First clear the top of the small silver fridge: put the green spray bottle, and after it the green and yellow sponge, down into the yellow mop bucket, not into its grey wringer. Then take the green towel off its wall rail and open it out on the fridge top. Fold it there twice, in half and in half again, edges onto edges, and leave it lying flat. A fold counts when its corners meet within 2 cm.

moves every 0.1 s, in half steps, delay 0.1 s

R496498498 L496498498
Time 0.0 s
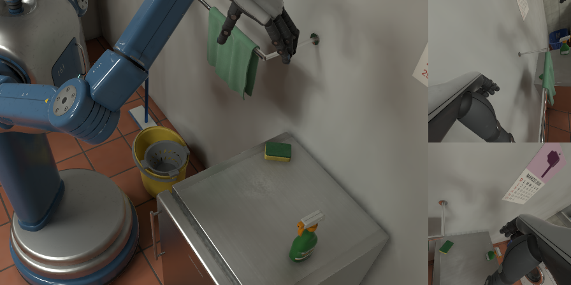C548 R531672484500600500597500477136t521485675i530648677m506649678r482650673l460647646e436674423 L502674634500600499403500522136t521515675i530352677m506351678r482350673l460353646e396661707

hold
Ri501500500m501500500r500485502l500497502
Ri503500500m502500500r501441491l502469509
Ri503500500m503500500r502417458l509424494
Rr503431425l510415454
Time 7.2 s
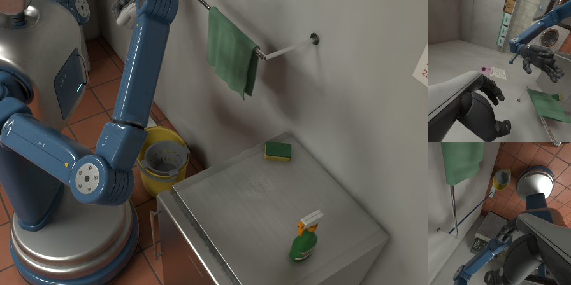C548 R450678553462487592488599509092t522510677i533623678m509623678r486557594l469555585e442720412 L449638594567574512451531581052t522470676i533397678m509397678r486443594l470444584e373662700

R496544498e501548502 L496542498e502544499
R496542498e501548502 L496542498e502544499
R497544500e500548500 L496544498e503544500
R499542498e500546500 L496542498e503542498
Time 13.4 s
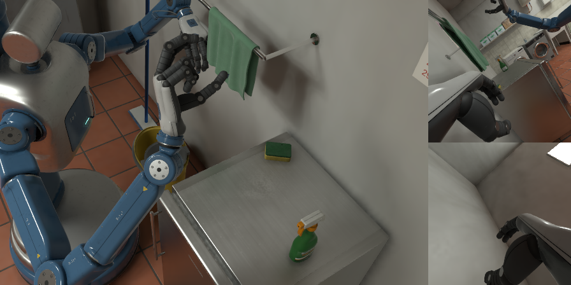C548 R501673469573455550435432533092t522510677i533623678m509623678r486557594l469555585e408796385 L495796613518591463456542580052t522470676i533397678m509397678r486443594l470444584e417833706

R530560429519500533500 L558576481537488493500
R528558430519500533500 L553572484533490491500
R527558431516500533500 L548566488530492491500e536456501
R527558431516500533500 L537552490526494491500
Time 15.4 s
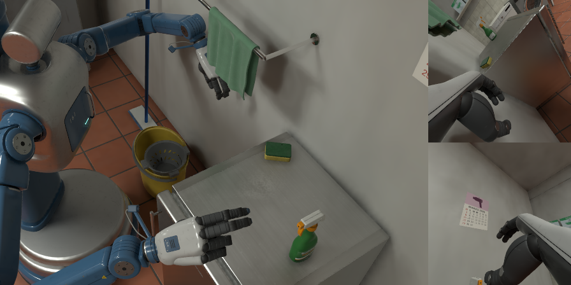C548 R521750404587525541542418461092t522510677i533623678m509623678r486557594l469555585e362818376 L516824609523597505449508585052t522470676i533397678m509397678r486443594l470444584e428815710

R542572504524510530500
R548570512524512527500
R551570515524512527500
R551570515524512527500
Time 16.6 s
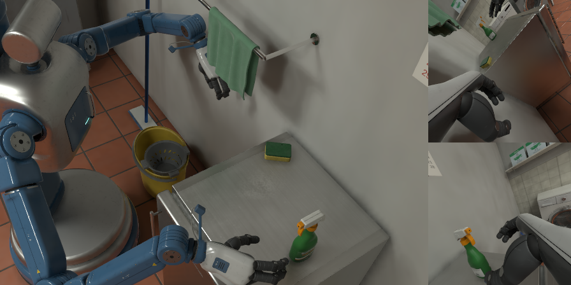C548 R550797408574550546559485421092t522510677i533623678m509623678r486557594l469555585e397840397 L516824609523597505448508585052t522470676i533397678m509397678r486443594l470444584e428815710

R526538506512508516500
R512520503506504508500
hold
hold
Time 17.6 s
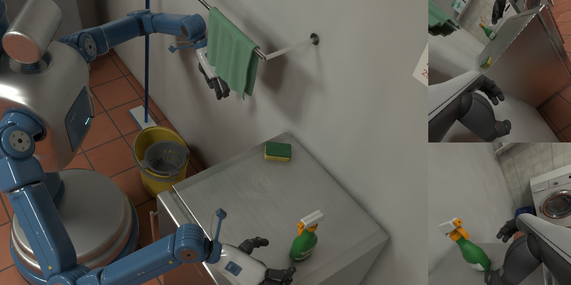C548 R557807410570553547556499417092t522510677i533623678m509623678r486557594l469555585e404840401 L516824609523597505449508585052t522470676i533397678m509397678r486443594l470444584e428815710

R498498501
hold
hold
R518506514500502503500t500502500i500497500m500497500
R540514528498502504500t500505500i500496500m500495500
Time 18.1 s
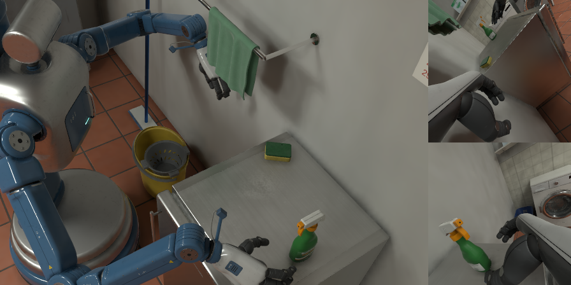C548 R557806410570553547556499417092t522510677i533623678m509623678r486557594l469555585e404840401 L516824609523597505449508585052t522470676i533397678m509397678r486443594l470444584e428815710

R559520544498502504500t500508500i500496500m500495500 L498498501
R564518545498502504500t500503500i500496500m500495500
R562514544t500503500i500496500m500495500
R554508537498502501500t500498500i500501500m501500500
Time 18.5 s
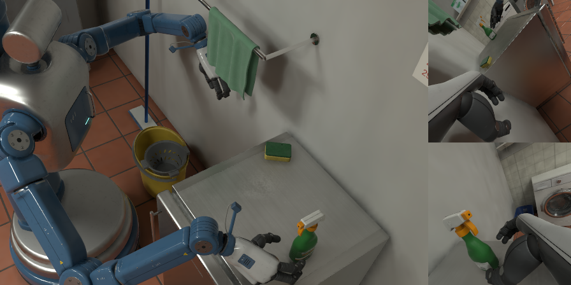C548 R567811417569556546555501416081t522516677i533618678m509618678r486557594l469555585e414839408 L516824609523597505449508585052t522470676i533397678m509397678r486443594l470444584e428815710

R545506532t500506499i500498499m500498499r500500498l501500499
R536504526t500500499i500499500m500499500r500501500l501500500
R522502516t500501500i500499500
Rt500508500i500495500m500495500r500500498l500500498
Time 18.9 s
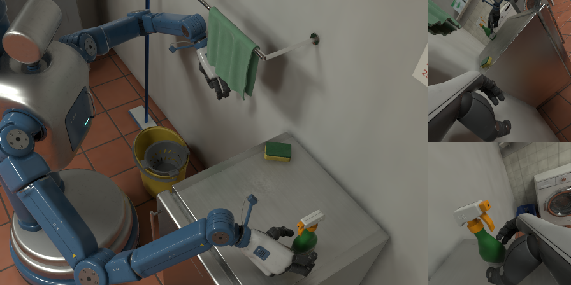C548 R577813424568557545555501416075t522519676i533616678m509615677r486557593l470555584e423838414 L516824609523597505449508585052t522470676i533397678m509397678r486443594l470444584e428815710

Rt500501500i500498500m500499500r500499500l500499500
Rm500501500l500500501
Rt499500500i500499500m500499500r500500501l500500501
Rt500504500i500495500m500495500
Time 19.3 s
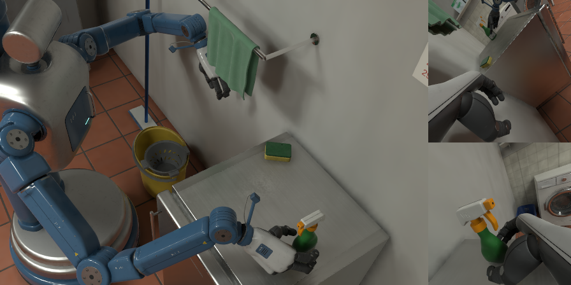C548 R579813424569557545554500416071t522521676i533613678m509613678r486556593l470555584e424838415 L516824609523597505448508585052t522470676i533397678m509397678r486443594l470444584e428815710

Rm500495500
Rt500504500i500495500m500495500
Rt500504500i500495500m500495500
Ri500495500m500495500
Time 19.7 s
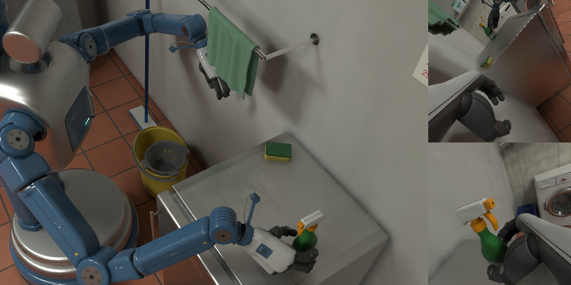C548 R579813425569557545554500416062t522524676i533608678m509608678r486557594l469555585e424838415 L516824609523597505448508585052t522470676i533397678m509397678r486443594l470444584e428815710

Rt500504500i500495500m500495500
Rt500504500i500495500m500495500
Rt500504500i500495500m500501500
R497498500t500504500i500501500m500501500
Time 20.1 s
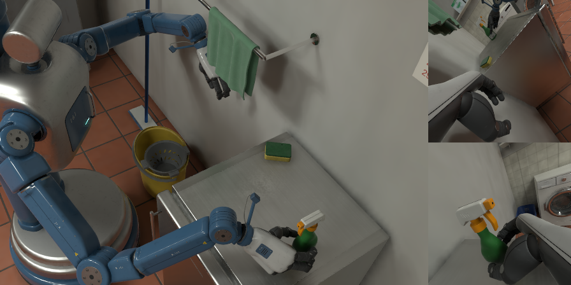C548 R579813424569557545554500416052t522529677i533602678m509602678r486557594l469555585e423838415 L516824609523597505448508585052t522470676i533397678m509397678r486443594l470444584e428815710

Rt500504500m500502500
Rt499504500
Rt500504499i500496499m500497499
Rt501514497i499490498m500492498r500501497l501501497
Rt502523494i499486498m500488497r500500496l501501496
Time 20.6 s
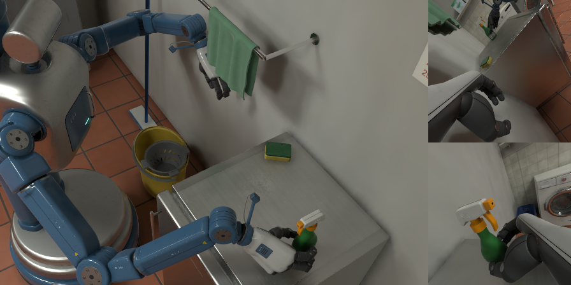C548 R579813425569557545554500416048t521533677i533603678m509603678r486557594l469555585e423838415 L516824609523597505449508585052t522470676i533397678m509397678r486443594l470444584e428815710

Rt502526493i499486497m499489496r500500496
Rt502526493i499486497m499488496r500500496l501501496
Rt502526493m499488497r500500496
Rr500501496l501501497
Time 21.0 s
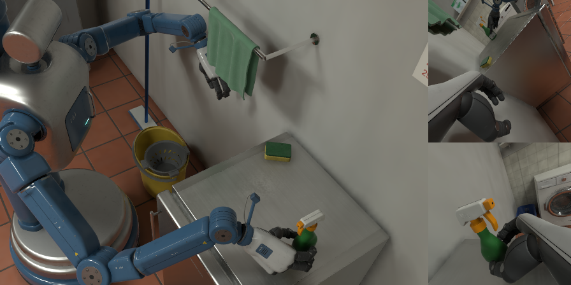C548 R579813425569557545554500416044t522535676i534600678m509600677r486557588l470557579e423838415 L516824609523597505449508585052t522470676i533397678m509397678r486443594l470444584e428815710

Rr500501496l500501497
hold
R497494500r499501496l500501497
R497474500e509484496
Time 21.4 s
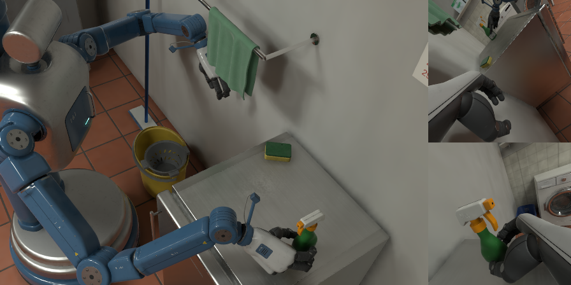C548 R579813424569557545554500416044t522535676i534600678m509600678r487558584l470558576e423838415 L516824609523597505449508585052t522470676i533397678m509397678r486443594l470444584e428815710

R496448501r499501497l500501497e515474494
R488426511499496498500e517468493
R475424530499488498500t504526493m500488496r500502498e513472491
R458442555500478500500
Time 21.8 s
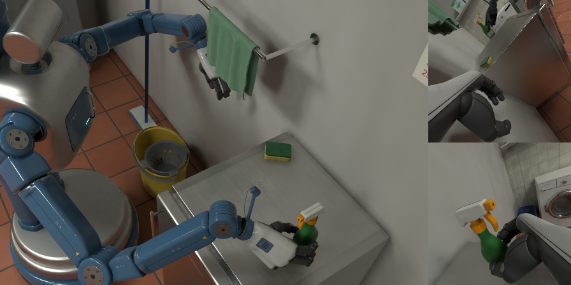C548 R578803426568557546556500417044t520535676i534600678m509601678r486559580l469559573e425834414 L516824609523597505449508585052t522470676i533397678m509397678r486443594l470444584e428815710

R445462574502468499500
R440474585502464499500
R438476589502462499500
R437476590500462500500
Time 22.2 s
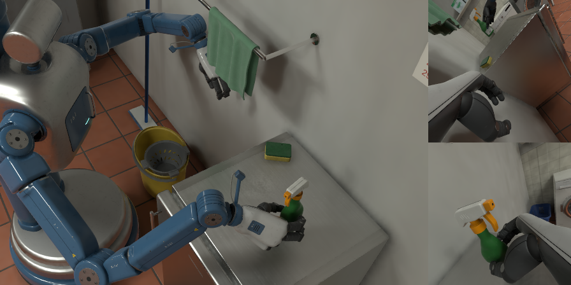C548 R567797442558557558571500430044t520535676i534600678m509601678r486560579l469559572e423834411 L516824609523597505448508585052t522470676i533397678m509397678r486443594l470444584e428815710

R437480590500462500500
R437482590502462499500
R434486590503464500500t505526493i498486497r499501500
R431490589503468500500e493508500
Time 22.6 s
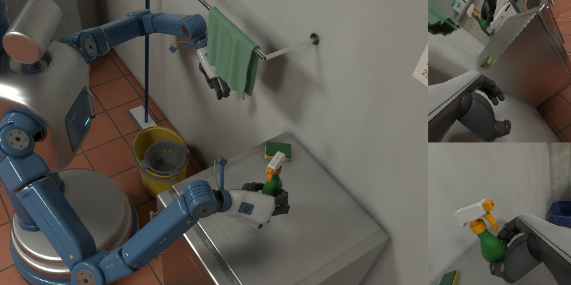C548 R554794462542557571586499449044t520535676i534600678m509601678r486560579l469559572e421835411 L516824609523597505449508585052t522470676i533397678m509397678r486443594l470444584e428815710

R430496588501470502500
R427500587500472500500
R426502585502474499500
R423508585503478500500
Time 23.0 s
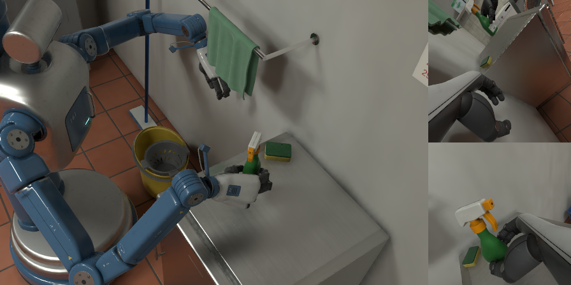C548 R539794480528557577594499466044t521535676i533600678m509600678r485561580l469559572e419838411 L516824609523597505449508585052t522470676i533397678m509397678r486443594l470444584e428815710

R424512582501480502500
R421514582501482502500
R421518582501484502500
R420522580503486500500
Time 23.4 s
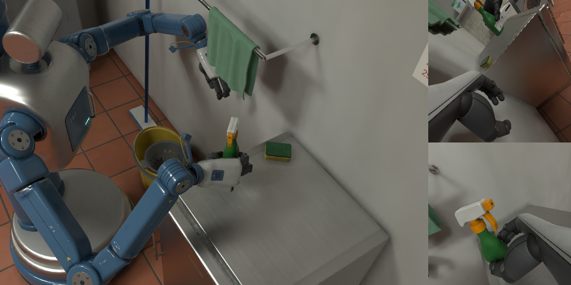C548 R523797498519557580597499478044t521535676i533600678m509600678r485561580l469559572e416843412 L516824609523597505449508585052t522470676i533397678m509397678r486443594l470444584e428815710

R420524580503488500500
R417526577501488502500
R417526577501490502500
R419528576500492500500
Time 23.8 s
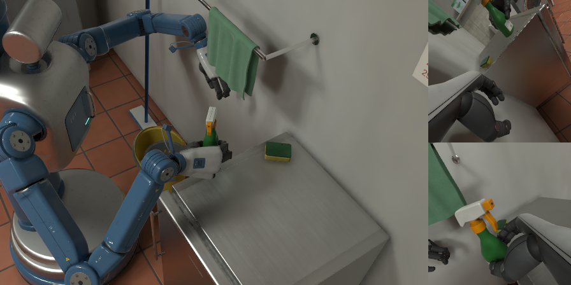C548 R507802514513557581599500485044t521535676i533600678m509600678r485561580l469559572e412850415 L516824609523597505449508585052t522470676i533397678m509397678r486443594l470444584e428815710

R420530577500492500500
R425538581
R434544582
R446552583501500502500
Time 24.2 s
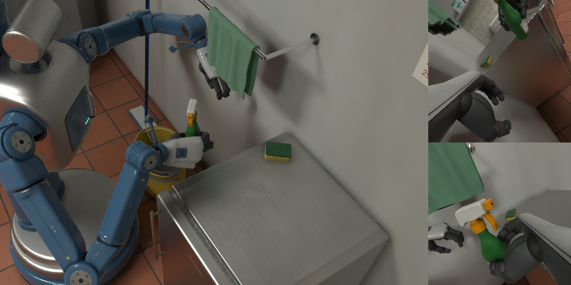C548 R493809528511557582599499488044t521535676i533600678m509600678r485561580l469559572e409857420 L516824609523597505449508585052t522470676i533397678m509397678r486443594l470444584e428815710

R461558583501504502500t506526493
R479566580501508502500
R491570576501512502500
R508574569500516500500
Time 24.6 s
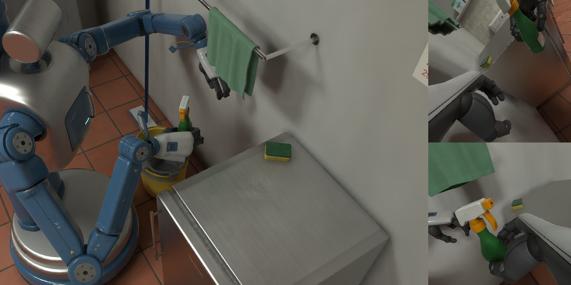C548 R485823548513557581599500484044t522535676i533600678m509600677r485561580l469559572e405868432 L516824609523597505449508585052t522470676i533397678m509397678r486443594l470444584e428815710

R520574565502518499500
R529576561502522499500
R535576556500524500500
R539576554500524500500e486526562
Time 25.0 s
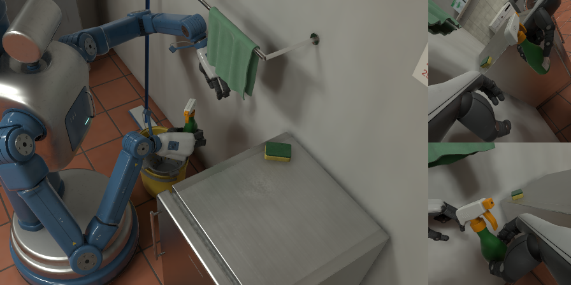C548 R491840561524556579596500471044t522535676i533600678m509600677r485561580l469559572e399878448 L516824609523597505449508585052t522470676i533397678m509397678r486443594l470444584e428815710

R540574552500524500500t503526493e498514546
R540576552500524500500e494516556
R541574554500524500500e485524578
R541576554500526500500e482526587
